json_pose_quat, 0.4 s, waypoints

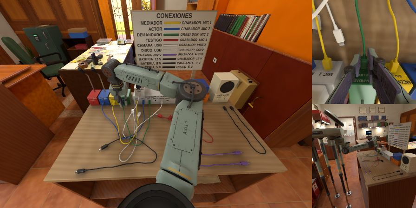R 770 202 50, 18 2 -98, -8 100 0, 14. Base. Head 0 41. Camera 239 0 505, 75 0 -66, 0 -100 0
{"arm": {"position": [0.770, 0.202, 0.050], "rotation": [0.089, -0.040, 0.995, 0.005], "gripper": 0.014}, "base": [0.000, 0.000, 0.000], "head": [0.001, 0.719]}

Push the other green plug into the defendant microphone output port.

{"arm": {"position": [0.783, 0.205, 0.050], "rotation": [0.095, -0.041, 0.995, 0.006], "gripper": 0.009}}
